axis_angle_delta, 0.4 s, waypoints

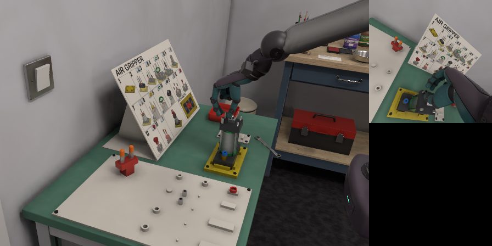R 513 -19 166, -2 1 -100, 97 -24 -2, 14, tips 15 32 125, 23 61 125, 6 62 126, -10 40 66, -21 39 59. Base. Camera 344 881 588, 27 -85 -46, -94 -33 6

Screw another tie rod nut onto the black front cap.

position: 0.1 -0.2 0.2; rotation: 0.00 -0.02 1.00 31.3; gripper: 1.4; thumb: 0.0 0.0 0.0; index: 0.0 0.0 0.0; middle: 0.0 0.0 0.0; ring: 0.0 0.0 0.0; little: 0.0 0.1 -0.1
base: 0.0 0.0 0.0
